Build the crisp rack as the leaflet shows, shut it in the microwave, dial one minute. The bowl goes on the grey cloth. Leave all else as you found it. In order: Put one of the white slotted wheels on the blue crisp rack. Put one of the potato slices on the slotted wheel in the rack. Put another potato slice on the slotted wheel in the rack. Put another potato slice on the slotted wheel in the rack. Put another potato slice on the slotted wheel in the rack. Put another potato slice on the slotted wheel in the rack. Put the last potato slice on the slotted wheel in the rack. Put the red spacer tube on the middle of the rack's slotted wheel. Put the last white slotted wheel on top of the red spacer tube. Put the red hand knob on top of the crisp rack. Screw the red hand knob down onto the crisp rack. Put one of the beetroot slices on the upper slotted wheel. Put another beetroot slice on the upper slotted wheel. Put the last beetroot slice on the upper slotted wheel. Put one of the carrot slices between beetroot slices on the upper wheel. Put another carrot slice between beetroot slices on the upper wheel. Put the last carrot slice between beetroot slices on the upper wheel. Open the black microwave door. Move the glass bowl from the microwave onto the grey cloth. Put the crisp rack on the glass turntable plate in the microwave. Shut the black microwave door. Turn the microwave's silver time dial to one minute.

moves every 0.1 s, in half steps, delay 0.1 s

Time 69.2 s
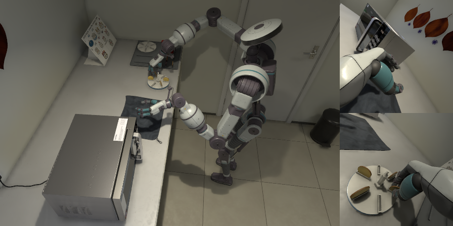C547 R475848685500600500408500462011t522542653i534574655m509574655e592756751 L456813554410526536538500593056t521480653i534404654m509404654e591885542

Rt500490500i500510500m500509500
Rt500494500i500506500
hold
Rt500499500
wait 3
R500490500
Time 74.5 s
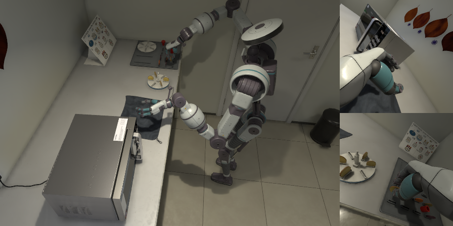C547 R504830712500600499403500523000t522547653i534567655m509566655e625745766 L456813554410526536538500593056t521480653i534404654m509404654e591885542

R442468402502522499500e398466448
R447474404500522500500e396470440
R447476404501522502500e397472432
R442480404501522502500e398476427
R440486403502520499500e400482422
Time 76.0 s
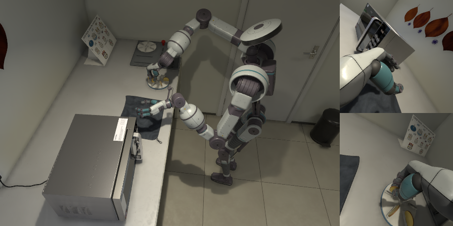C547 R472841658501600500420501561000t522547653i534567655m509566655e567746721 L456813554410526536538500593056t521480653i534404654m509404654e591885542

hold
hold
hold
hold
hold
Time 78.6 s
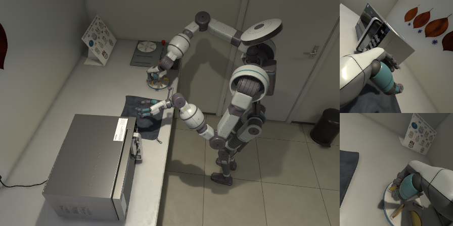C547 R471847658500600500421500561000t521547653i533566655m509566655e566750721 L456813554410526536538500593056t521480653i534404654m509404654e591885542

Rt500499500i500501500m500501500
hold
Rt500499500i500501500m500501500
Ri500501500m500501500
Rt500498500i500503500m500503500
Rt500494500i500507500m500507500
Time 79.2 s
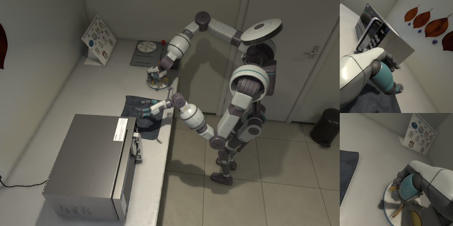C547 R471848658500600500421500561003t522544654i533568655m509568655e566750721 L456813554411526536538500593056t521480653i534404654m509404654e591885542

Rt500491500i500510500m500510500
Rt500489500i500511500m500511500
Ri500509500m500509500
Rt500496500
hold
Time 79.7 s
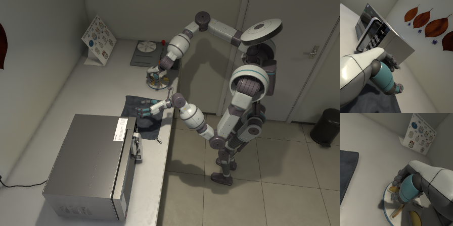C547 R471848658500600500421500561028t521533653i533582655m509582655e566750721 L456813554410526536538500593056t521480653i534404654m509404654e591885542

hold
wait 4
R500498500
R500482500
R500460500e507474501
R501430502e513456502
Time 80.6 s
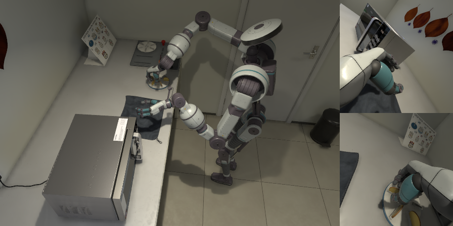C547 R471845658500600500421500561030t521532654i533583655m509583655e566750721 L456813554411526536538500593056t521480653i534404654m509404654e591885542

R502410504e519446506
R509416529499498498500e532454526
R516434560499494498500e548466549
R522466590499490498500e561484569
R526488606500488500500e568496577
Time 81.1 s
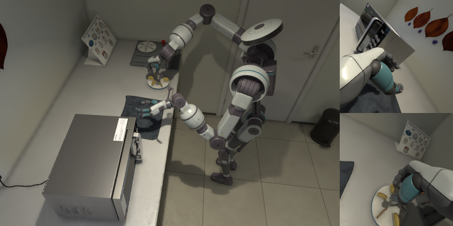C547 R474826669500600500418500558030t521532654i533583655m509583655e577738730 L456813554411526537538500593056t521480653i534404654m509404654e591885542

R527502612500488500500e573504579
R529502611500488500500e576508575
R528498609500488500500e578508570
R530506609499486498500e577512565
R531506610500486500500e580514562
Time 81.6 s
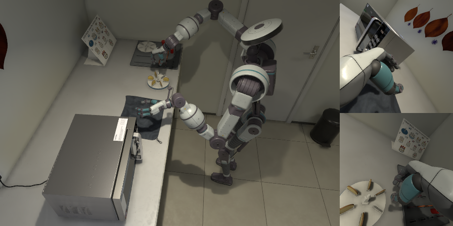C547 R481826695500600500413500549030t521532654i533583655m509583655e592739746 L456813554411526537538500593056t521480653i534404654m509404654e591885542

R529502611498486501500e583514558
R529504611498486501500e579516551
R527508612500488500500e573518545
R527504610500488500500e573518540
R528506609500488500500e571520537
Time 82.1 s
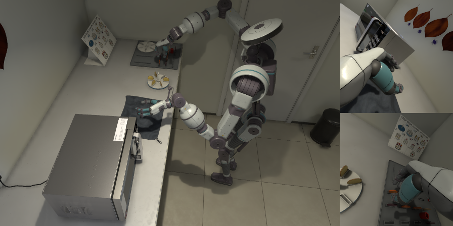C547 R489828726500600500407500537030t521532654i533583655m509583655e616744762 L456813554411526537538500593056t521480653i534404654m509404654e591885542

R528508609500486500500e567520533
R527506610500486500500e560522527
R527506610500488500500e558520524
R526504610500488500500e556518520
R528506609500488500500e548520518
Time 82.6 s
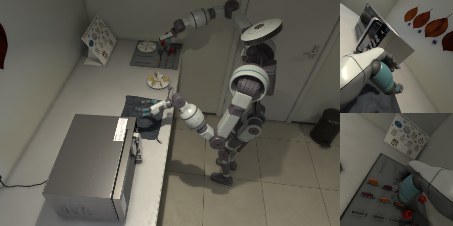C547 R496829755500600500403500526030t521532654i533583655m509583655e632749769 L456813554411526536538500593056t521480653i534404654m509404654e591885542

R528506609500488500500e544522515
R527508612500488500500e536524513
R527510610500486500500e532524510
R523536592500488500500e518532509
R518554569500492500500e510534506
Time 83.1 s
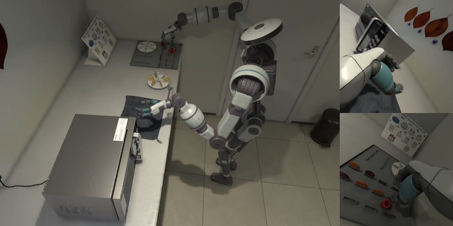C547 R503832780500600500401500515030t521532654i533583655m509583655e639754772 L456813554411526536538500593056t521480653i534404654m509404654e591885542

R510560540500496500500e499530503
R504546516e498518501
R501526502
hold
hold
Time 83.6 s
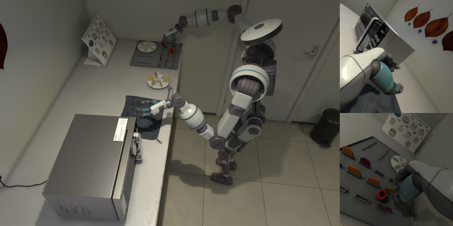C547 R505843787500600500401500512030t521532654i533583655m509583655e640760773 L456813554411526536538500593056t521480653i534404654m509404654e591885542

hold
R500518500t500504500i500497500m500498500
R500532500t500507500i500493500m500494500
R502538499t500507500
R500532500t500506500i500493500m500494500
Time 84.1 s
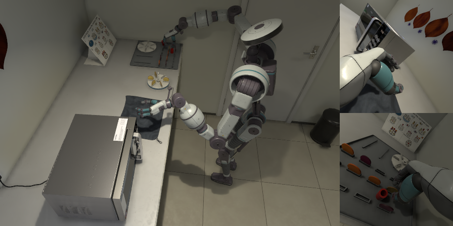C547 R505847787500600500401500513022t521537654i533579655m509579655e640762773 L456813554411526536538500593056t521480653i534404654m509404654e591885542

R499518498t500505500i500493500m500494500
Rt500505500i500493500m500494500
Rt500505499i500493499m500494499
Rt500505499i500493499m500494499
Rt500505500m500494500
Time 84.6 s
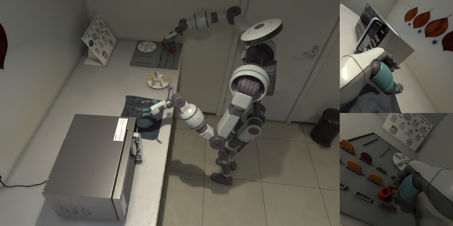C547 R505850787500600500401500513003t522545653i534568655m509570654e639763773 L456813554410526536538500593056t521480653i534404654m509404654e591885542

Rt500499500i500499500m500495500
Rt500502499i499498499m499500499
Rt501507497i499496498m499499498
Rt501512496i499495498m499498498
Ri499495498m500496498
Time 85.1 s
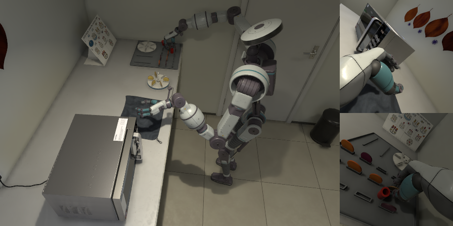C547 R505850787500600500401500513000t522546653i534566654m509568654e639763773 L456813554411526536538500593056t521480653i534404654m509404654e591885542

Ri499494498
hold
hold
hold
hold
R502500499
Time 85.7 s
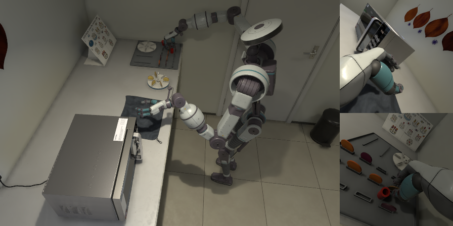C547 R505850787500600500401500513000t522547652i534566655m509567654e639763773 L456813554410526536538500593056t521480653i534404654m509404654e591885542

hold
hold
hold
R500480500
R499456498
R499428489e511468499
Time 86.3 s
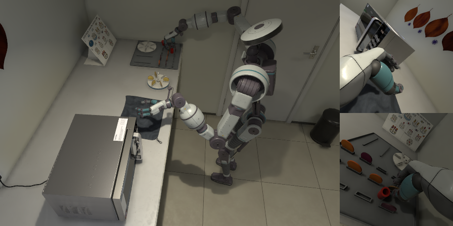C547 R505848787500600500401500513000t522547652i534566655m509567654e640762773 L456813554411526536538500593056t521480653i534404654m509404654e591885542

R498418471500502500500e511460499
R491432437500508500500e507458496
R489466406499514498500e497466495
R485484390500518500500e485470492
R485496386502518499500e475476491
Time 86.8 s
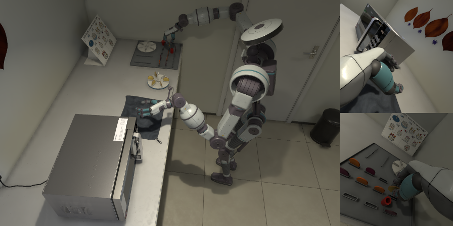C547 R503833773499600500402499520000t522547652i534566654m509567654e640753772 L456813554410526536538500593056t521480653i534404654m509404654e591885542

R485498386500516500500e465480489
R484496389499516498500e457482487
R484496389499518498500e450480483
R485496386500518500500e447480481
R487498385500518500500e440482477
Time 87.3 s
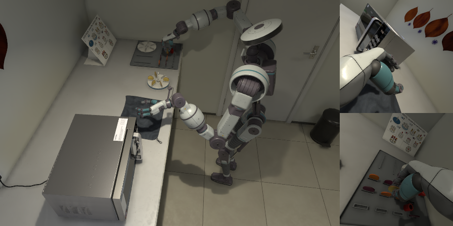C547 R499832743500600500406500535000t522547652i534566654m509567654e629748768 L456813554410526536538500593056t521480653i534404654m509404654e591885542

R487500385499518498500e430484471
R485498386500518500500e429484468
R483500387500516500500e424484463
R485502386499514498500e422484460
R486500388499514498500e419486454
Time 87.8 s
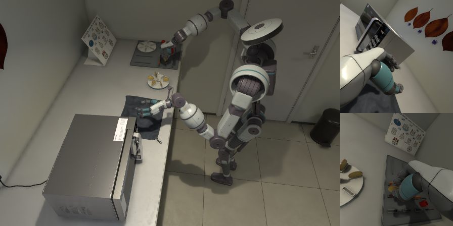C547 R495832714500600500413500549000t522547652i534566654m509567654e611744760 L456813554410526536538500593056t521480653i534404654m509404654e591885542

R488498387502516499500e418486448
R489506388502516499500e416490443
R490528404500512500500e422504446
R491548428500510500500
R496552462
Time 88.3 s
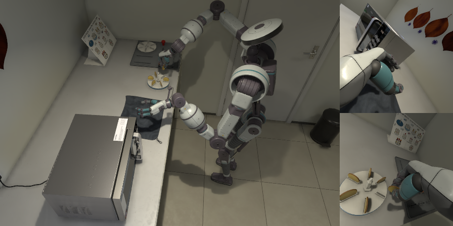C547 R493835687500600500420500560000t522547652i534566654m509567654e591744747 L456813554410526536538500593056t521480653i534404654m509404654e591885542

R498542488
R499524503
hold
hold
hold
